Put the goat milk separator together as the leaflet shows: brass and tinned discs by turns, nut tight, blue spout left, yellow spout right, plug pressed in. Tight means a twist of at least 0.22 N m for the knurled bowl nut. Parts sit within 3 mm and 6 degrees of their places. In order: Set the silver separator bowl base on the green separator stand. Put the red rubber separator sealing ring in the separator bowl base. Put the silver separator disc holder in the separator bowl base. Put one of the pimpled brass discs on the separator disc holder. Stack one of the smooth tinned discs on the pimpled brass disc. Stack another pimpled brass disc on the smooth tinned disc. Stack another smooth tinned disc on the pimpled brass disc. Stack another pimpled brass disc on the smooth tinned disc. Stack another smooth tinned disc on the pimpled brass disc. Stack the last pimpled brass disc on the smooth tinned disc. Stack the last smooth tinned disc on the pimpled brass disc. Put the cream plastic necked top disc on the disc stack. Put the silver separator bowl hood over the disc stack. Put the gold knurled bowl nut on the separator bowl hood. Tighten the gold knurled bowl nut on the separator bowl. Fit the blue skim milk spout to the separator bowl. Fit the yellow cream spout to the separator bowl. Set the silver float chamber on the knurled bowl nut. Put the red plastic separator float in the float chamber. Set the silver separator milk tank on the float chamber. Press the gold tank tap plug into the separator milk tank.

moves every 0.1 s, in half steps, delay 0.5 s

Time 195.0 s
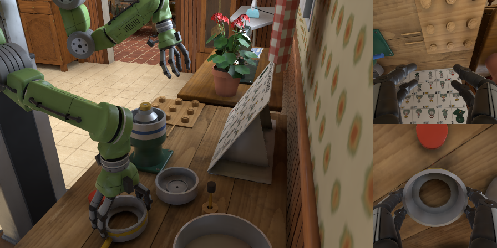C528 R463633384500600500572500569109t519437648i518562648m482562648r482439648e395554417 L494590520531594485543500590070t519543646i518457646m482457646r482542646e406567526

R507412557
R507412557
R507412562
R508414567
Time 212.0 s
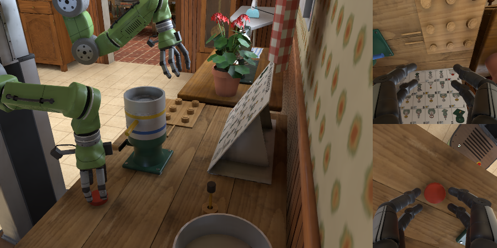C528 R442633405500600501476500597051t518466647i518534646m482534646r482466647e369568431 L493590520531594485543500590070t519543646i518457646m482457646r482542646e410573526

hold
hold
hold
Rt500506500i500495500m500495500r500506500
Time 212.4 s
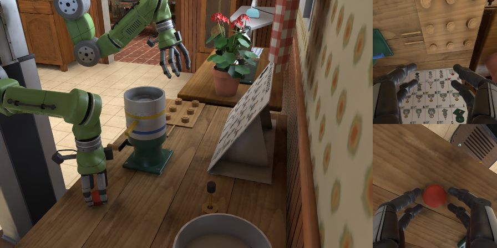C528 R442638405500600501476499597051t518466647i518534646m482534646r482466647e370569431 L494590520531594485543500590070t519543646i518457646m482457646r482542646e411574526

Rt500511500i500489500m500489500r500511500
Rt500512500i500488500m500488500r500512500
Rt500503499i500495499m500495499r500505499
Rt500505498i500492498m500492498r500508498
Rt500507497i500490497m500490497r500509497
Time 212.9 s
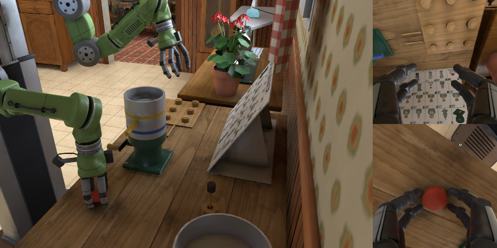C528 R442639405500600500476500597051t518466647i518534646m482534646r482466647e370569431 L493590520531594485543500590070t519543646i518457646m482457646r482542646e411574526

R499484501t500506498i500493498m500493498r500507498
R501460504t500503500i500495499m500496499r500505499
R504432507
R507410513499500501500m500495499
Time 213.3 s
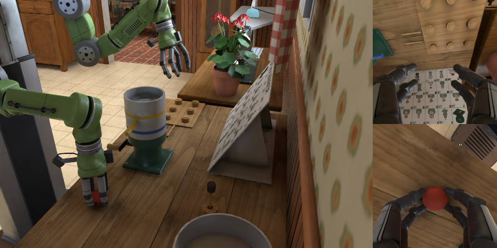C528 R442639405500600500476500597035t518475646i518526646m482526646r482475647e370569431 L494590520531594485543500590070t519543646i518457646m482457646r482542646e411574526

R509396519t500505498i500493498m500494498r500507498
R512392519i500492498m500493498r500508497
R512394519t500506498m500492498r500509497
R512394519
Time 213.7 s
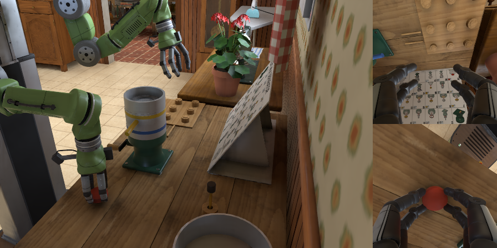C528 R442631406501600500476500597034t519475646i518525646m482525646r482475647e369568431 L494590520531594485543500590070t519543646i518457646m482457646r482542646e411574526

R513394523r500508498
R517396530e525428501 Le500500500
R524402540e525412504 Le501500499
R530408552t499504499i500493498m500494499r500506499e528412507 Le501500499
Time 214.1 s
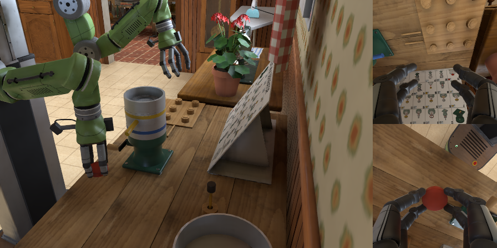C528 R444612409501600499476501597033t519476646i518525646m482525646r482476646e372563431 L493590520531594485543500590070t519543646i518457646m482457646r482542646e411574526

R538424563t499503499i500495498m500495499r500505499e535432511
R546444575
R551466584i500495499
R555484588i500494499
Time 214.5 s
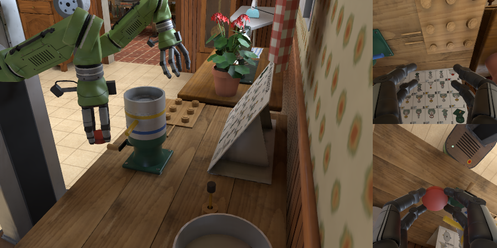C528 R448590415500600500476501597033t519476646i518525646m482525646r482476646e377549432 L494590520531594485543500590070t519543646i518457646m482457646r482542646e411574526

R555494588t500504499i500493498m500494498r500507498
R551498586t500505499i500492498m500492498r500508498
R539504568
R523516542
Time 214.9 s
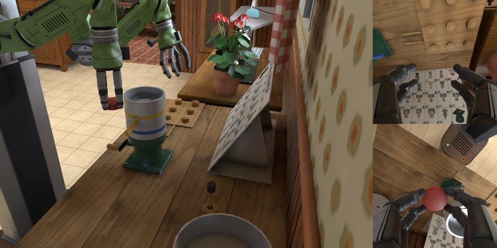C528 R457576429499600499476501597033t518476646i518525646m482525646r482475646e386538435 L493590520531594485543500590070t519543646i518457646m482457646r482542646e410574526

R509518519
hold
Rt500503499i500495499m500496499r500505499
hold
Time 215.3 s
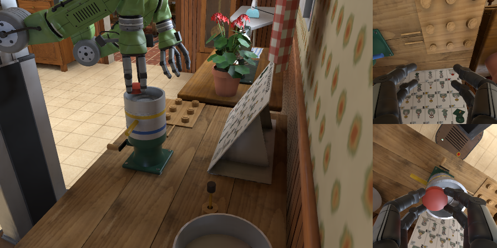C528 R469575449499600499476501597033t519476646i518525646m482525646r482475646e397537441 L494590520531594485543500590070t519543646i518457646m482457646r482542646e410574526

hold
R497524497
R497546497e496520498
R496546498
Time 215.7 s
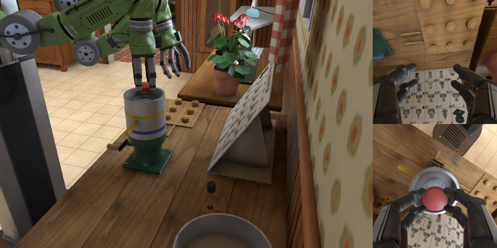C528 R471577452499600500476500597033t519476646i518525646m482525646r482475646e399540442 L494590520531594485543500590070t519543646i518457646m482457646r482542646e410574526

R496530498500500500500
R496514498
hold
hold
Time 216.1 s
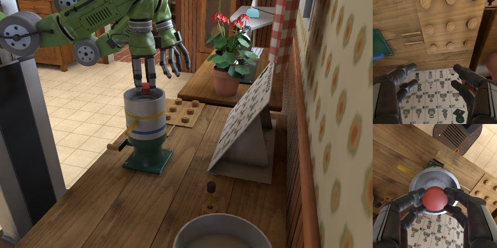C528 R471581452499600500476500597033t519476646i518525646m482525646r482475646e398542442 L494590520531594485543500590070t519543646i518457646m482457646r482542646e410574526

R497500500
Rt500502500i500496499m500497500r500504499
Rt500501500i500499500m500499500r500501500
Rt500499500i500501500m500501500r500499500
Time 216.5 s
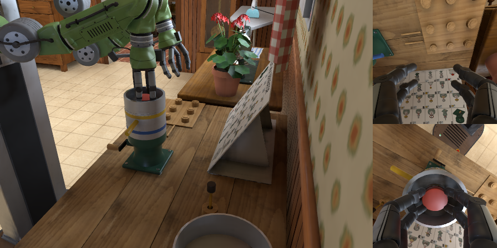C528 R471587452499600500476500597033t519476646i518525646m482525646r482475646e397544442 L494590520531594485543500590070t519543646i518457646m482457646r482542646e410574526

Rt500499500i500501500m500501500r500499500
Rt500498500i500502500m500502500r500498500
Rt500497500i500503500m500502500r500497500
Rm500503500
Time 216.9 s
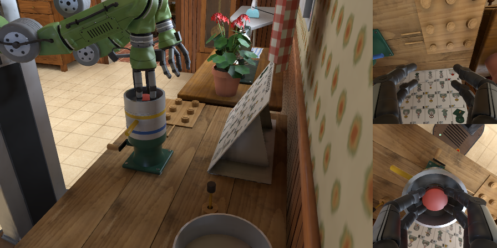C528 R471587452499600500476500597034t519475646i518525646m482525646r482475646e397544442 L494590520531594485543500590070t519543646i518457646m482457646r482542646e410574526

Rr500497500
R499494499m500503500
R497470497m500503500r500496500
R499446493m500503500r500496500
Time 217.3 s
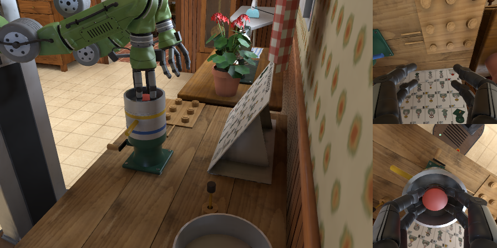C528 R471587452499600500476500597039t519472646i518527646m482527646r482473646e397544442 L494590520531594485543500590070t519543646i518457646m482457646r482542646e410574526

R508434471499496499500m500501500r500498500
R520440443497492494500t500499500i500501500
R531472416496490493500
R537506402495488491500
R539524395493488490500
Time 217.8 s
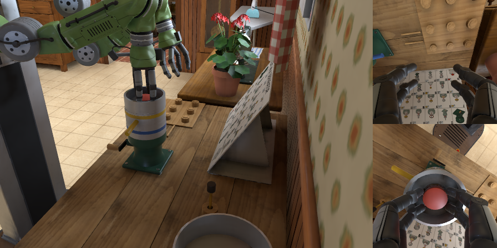C528 R471583451499600500476500597042t519471646i518529646m482529646r482471646e398541442 L494590520531594485543500590070t519543646i518457646m482457646r482542646e410574526

R539526395492488488500
R537526396492488488500
R537526396493486487500
R537526396493486487500
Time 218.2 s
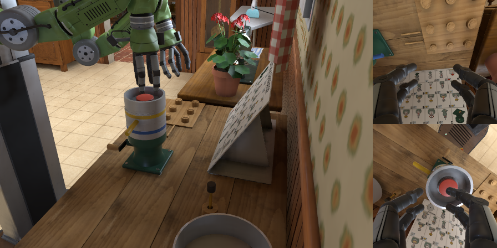C528 R476574438503600498471503596043t519470646i518530646m482530646r482470646e402537437 L493590520531594485543500590070t519543646i518457646m482457646r482542646e410574526

R537526396493488487500
R539528398492488488500
R540528397492488488500
R540526397493488487500
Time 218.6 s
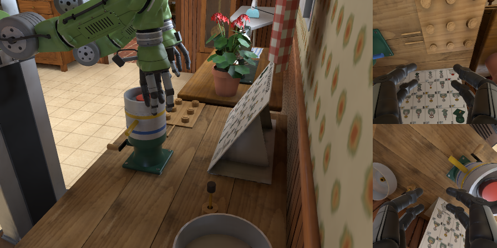C528 R485580416510599494462510592043t519470646i518530646m482530646r482470646e406540429 L494590520531594485543500590070t519543646i518457646m482457646r482542646e410574526

R537526396493488487500
R536526401493488487500
R533526409495488489500
R525526436495492491500
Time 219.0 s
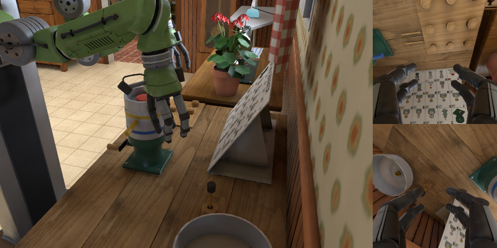C528 R494586394518598491454517587044t519470646i518530646m482530646r482470646e411539419 L494590520531594485543500590070t519543646i518457646m482457646r482542646e410574526

R512526466496496493500
R503518489
hold
hold
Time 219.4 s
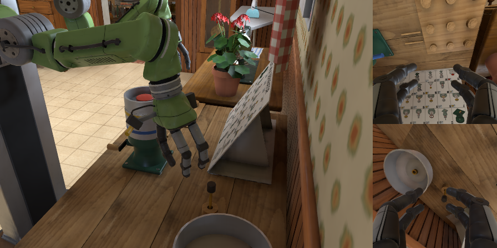C528 R504593370526596489447524582044t519470646i518530646m482530646r482470646e417534409 L494590520531594485543500590070t519543646i518457646m482457646r482542646e410574526

hold
hold
hold
R499498501
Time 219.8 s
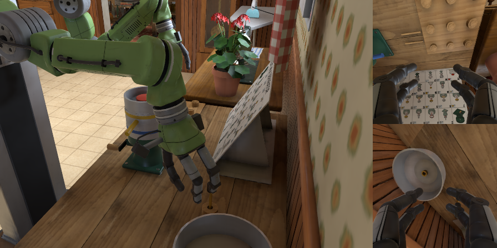C528 R506597365529595488447526580044t519470646i518530646m482530646r482470646e418533406 L494590520531594485543500590070t519543646i518457646m482457646r482542646e410574526

hold
hold
hold
R499504501e506486497 L497502500e504506499
R499516501e506498497 L497516500e504518499
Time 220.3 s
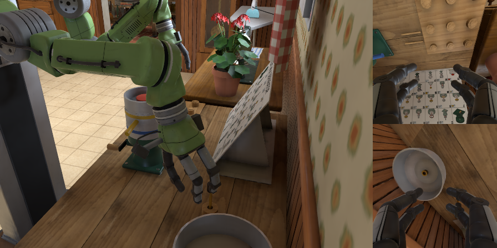C528 R506597365529595488447527580044t519470646i518530646m482530646r482470646e418533406 L494590520531594485543500590070t519543646i518457646m482457646r482542646e410574526

R496532501e504524499 L499534501e503534500
R497546500e501542499 L500546500e500542500
R497552500e504544499 L499552499e497544500
R497548500e504540499 L497548500e497542500
R497540500e503538500 L497540500e501542499
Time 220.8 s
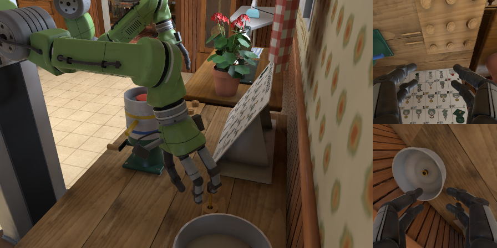C528 R506599365529595488447527580044t519470646i518530646m482530646r482470646e418532406 L493593520531594485543500590070t519543646i518457646m482457646r482542646e410575526

R497526500e501538499 L499526501e511540500
Re501522499 L499512501e511524500
hold
R497498503
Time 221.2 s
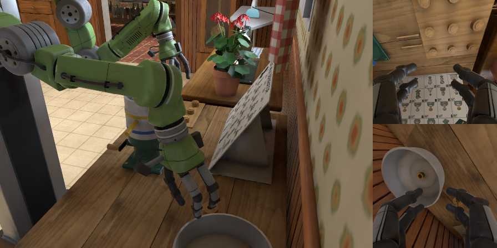C528 R506609365529595488447526580044t519470646i518530646m482530646r482470646e418542406 L494603520530594485543500590070t519543646i518457646m482457646r482542646e409585526

hold
hold
R497518500t500503500i500497500m500498500r500503500 L497498500
R497538500t500505500i500496500m500492500r500505500
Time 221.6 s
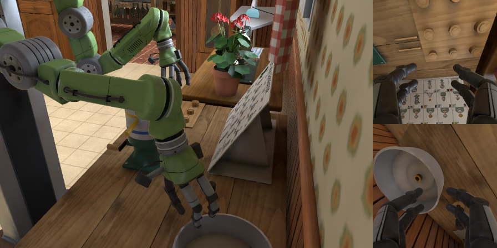C528 R506612365529595488447527580044t519470646i518530646m482530646r482470646e418547406 L494606520531594485543500590070t519543646i518457646m482457646r482542646e410590526

R497550500i500496500m500496500
R497548500t500504500i500496500m500496500r500504500
R496540501t500504500i500496500m500496500r500504500
R496528501i500496500r500504500
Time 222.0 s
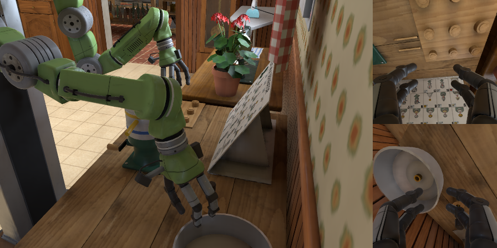C528 R506614365529595488447527580043t519471646i518529646m482530646r482470646e418547406 L493606520531594485543500590070t519543646i518457646m482457646r482542646e410590526

R496514501
Rt500506498i500492498m500493498r500508498
Rt500501500i500499500m500499500r500501500
Rt500504499i500495499m500495499r500505499
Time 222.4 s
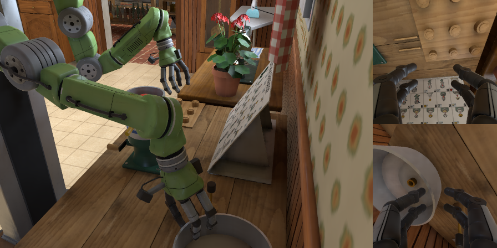C528 R506625365529595488447526580031t519477646i518524646m482523646r482476646e420548405 L494606520531594485543500590070t519543646i518457646m482457646r482542646e410590526

Rt500498501i500502501m500502501r500498501
Ri500502501m500502501
Rt500503501i500498501m500498501r500503501
Rt500504501
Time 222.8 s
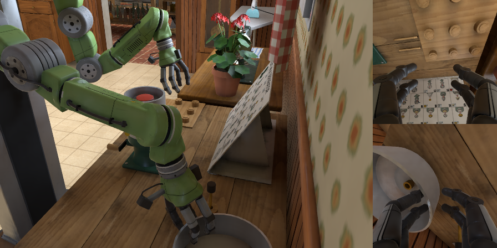C528 R506626365529595488447527580021t519481646i518518645m482518645r482481646e420548405 L493606520531594485543500590070t519543646i518457646m482457646r482542646e410590526

Rt500504500i500496500
Rt500505500i500495500m500496500r500505500
Rt500505500i500495500m500496500r500505500
Rt500505500i500495500m500496500r500505500
Rt500505500i500495500m500496500r500505500
Rt500505500i500495500m500496500r500505500
Rt500505500i500495500m500496500r500505500
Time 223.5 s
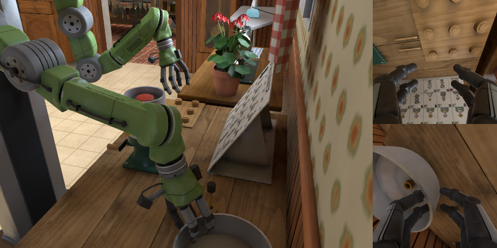C528 R506626365529595488447527580016t519484647i518516646m482516646r482484647e420548405 L493606520531594485543500590070t519543646i518457646m482457646r482542646e410590526

Rt500504500i500499500m500495500r500501500
Rt499500499m500495500
Ri500500499m500495500
Rt500507497i500490496m500493497r500510496
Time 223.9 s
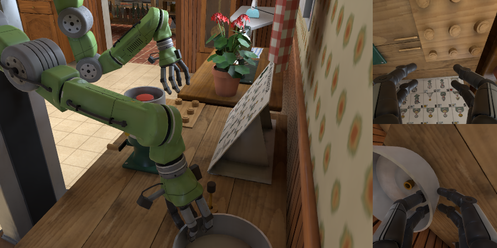C528 R506626365529595488447527580004t519491647i518511647m482512646r482490647e420548405 L493606520531594485543500590070t519543646i518457646m482457646r482542646e410590526

Rt500518492i500476488m500480489r500525487
Rt500526485i500466478m500469478r500536476
Rt500527483i500464476m500466476r500537474
R497488500
R497468500t501525484m500468477r500536475
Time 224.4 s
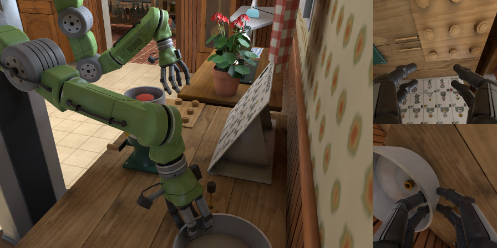C528 R506626365529595488447527580000t518494646i518508646m482506646r482492647e420548405 L493606520531594485543500590070t519543646i518457646m482457646r482542646e410590526

R497452500
R496448501
R497458503
R499478501
hold
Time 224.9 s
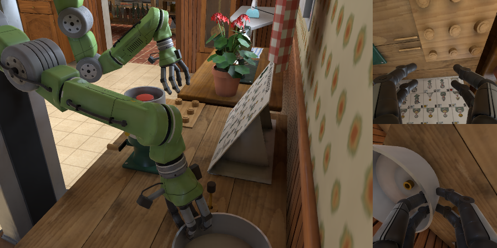C528 R506623365529595488447526580000t518495646i518508646m482505645r482493646e419548406 L494606520531594485543500590070t519543646i518457646m482457646r482542646e410590526

hold
hold
R494472514497502500500
R489446529497506500500
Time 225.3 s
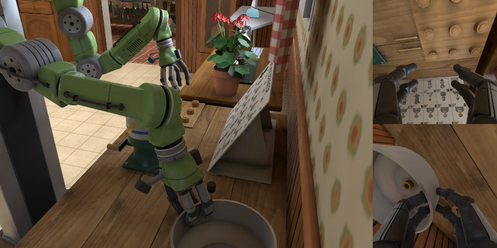C528 R506616365529595488447526581000t518495646i518508646m482505645r482493646e418548406 L493606520531594485543500590070t519543646i518457646m482457646r482542646e410590526

R483428555499512499500
R479422574500516500500
R478418584500518500500
R478418584499520501500
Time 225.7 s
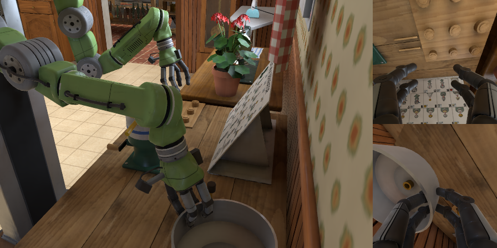C528 R506615366528595488447526581000t518495646i518508646m482505645r482493646e418548407 L494606520531594485543500590070t519543646i518457646m482457646r482542646e410590526

R478420584500520503500
R478420584501518501500
R476420586501520501500
R475424587500520503500
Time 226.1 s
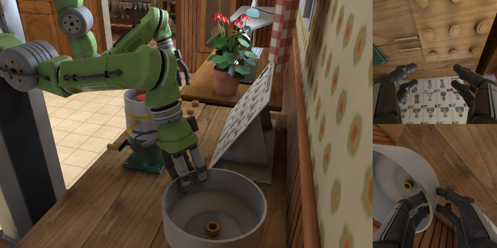C528 R502597382528595484458527586000t518495646i518508646m482505645r482493646e413551416 L493606520531594485543500590070t519543646i518457646m482457646r482542646e410590526

R476428591499520501500
R474432595499522501500
R473438600500524503500e497460547
R473446602500524503500e497456547 Le499496499
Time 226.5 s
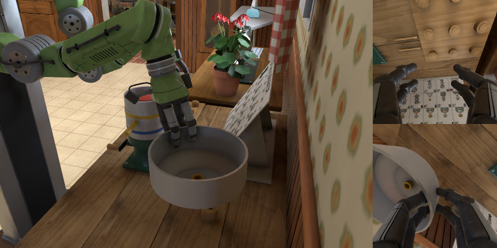C528 R498582397525595481469526591000t518495646i518508646m482505645r482493646e411549425 L494606520531594485543500590070t519543646i518457646m482457646r482542646e410590526

R470456605501524501500e497460549 Le500500500
R470466608501526501500e493460551 Le503504500
R470476611499526501500e490454551 Le503504500
R470484614499526501500e487452551
